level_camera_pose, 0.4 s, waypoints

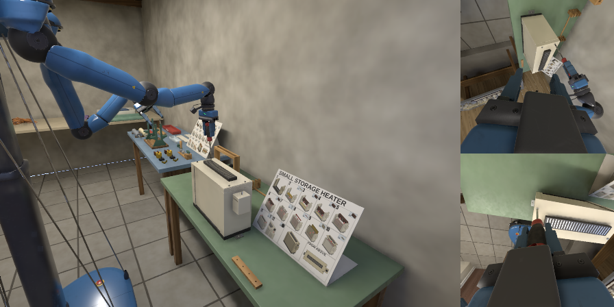R -109 309 1228, 2 100 2, 78 0 -63, 33. L -392 244 1270, 64 71 -28, 75 -51 43, 58. Base. Camera 708, 0 32 95, 100 0 0
R473577557502600502578500437033 L402561568564571472575449543058 B500500500

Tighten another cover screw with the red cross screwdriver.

R474573556503600502586499449000
